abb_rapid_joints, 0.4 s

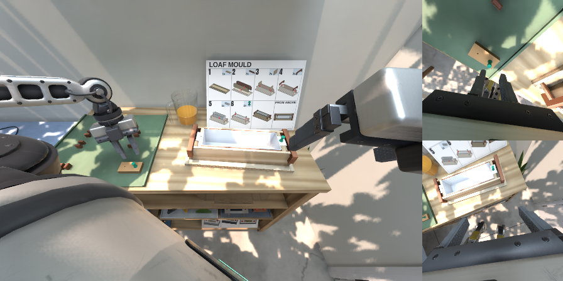R joints -37 147 77 132 -69 69 -105, 313 -58 318, 38 14 -91, 34 -94 0, 110. L joints 61 109 -81 121 -78 75 64, 220 422 94, -15 -21 -97, 82 -58 0, 30. Torso joints 456. Base. Head 30 48. Camera 108 39 478, 58 34 -74, 50 -87 0
T_ROB_R: MoveAbsJ [-37.5,146.7,77.0,132.4,-69.1,68.9,-104.7], vmax, fine, tool0;
T_ROB_R: g_MoveTo 110.0;
T_ROB_L: MoveAbsJ [61.0,108.5,-81.5,121.1,-77.7,75.0,63.9], vmax, fine, tool0;
T_ROB_L: g_MoveTo 30.2;
Set_torso [456.2];
Set_base [0.0,0.0,0.0];
Set_head [30.1,48.0];

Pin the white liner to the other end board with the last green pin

T_ROB_L: MoveAbsJ [60.2,109.3,-83.2,120.2,-78.1,73.0,62.4], vmax, fine, tool0;
